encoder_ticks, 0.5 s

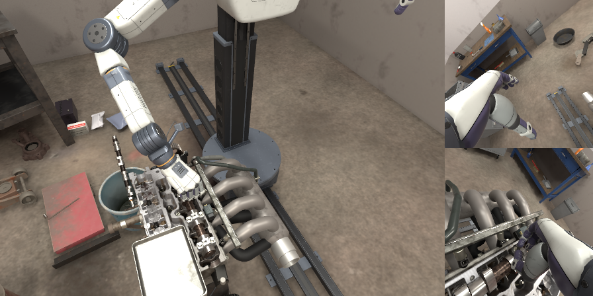R joints -4 63 -24 85 91 -32 -45, 436 -443 739, -1 0 -100, 85 53 -1, 0, tips 17 35 106, 19 56 107, 7 43 73, -10 40 65, -21 39 59. L joints 88 3 -49 77 40 -110 50, 625 -13 1258, 0 0 -100, -100 0 0, 96, tips 15 12 123, 21 -106 124, 4 -106 125, -13 -107 122, -28 -104 102. Torso joints 751. Base. Camera 920 -563 1474, -61 29 -74, 44 90 -1
1999,2768,1780,3017,3083,1685,1533,0,17,35,106,19,56,107,7,43,73,-10,40,65,-21,39,59,3051,2083,1493,2924,2505,801,2615,96,15,12,123,21,-106,124,4,-106,125,-13,-107,122,-28,-104,102,751,0,0,2048

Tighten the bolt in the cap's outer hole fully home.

1861,2596,2007,3151,2447,1592,2251,0,18,41,103,20,50,105,7,43,68,-10,40,61,-21,39,55,3051,2083,1493,2923,2506,801,2614,96,15,12,123,21,-106,124,4,-106,125,-13,-107,122,-28,-104,102,751,0,0,2048
